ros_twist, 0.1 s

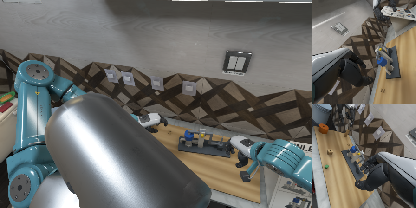R 358 -221 223, 0 0 -100, 83 56 0, 34, tips 15 22 124, 24 72 126, 6 71 125. L 427 82 198, 36 -22 -91, -57 71 -40, 20, tips 15 -23 124, 15 -72 126, 7 -43 74. Base. Camera 7 -111 848, 62 29 -73, 33 -94 -9

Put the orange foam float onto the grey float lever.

right_twist: {linear: {x: 0.000, y: 0.000, z: 0.000}, angular: {x: 0.00, y: 0.00, z: 0.00}}
right_gripper: {position: 0.034}
right_thumb: {thumb_x: 0.000, thumb_y: 0.000, thumb_z: 0.000}
right_index: {index_x: 0.000, index_y: 0.000, index_z: 0.000}
right_middle: {middle_x: 0.000, middle_y: 0.000, middle_z: 0.000}
left_twist: {linear: {x: 0.002, y: 0.003, z: 0.001}, angular: {x: 0.00, y: 0.00, z: 0.00}}
left_gripper: {position: 0.020}
left_thumb: {thumb_x: 0.000, thumb_y: 0.000, thumb_z: 0.000}
left_index: {index_x: 0.000, index_y: 0.000, index_z: 0.000}
left_middle: {middle_x: 0.000, middle_y: 0.000, middle_z: 0.000}
cmd_vel: {linear: {x: -0.002, y: 0.009}, angular: {z: 0.00}}
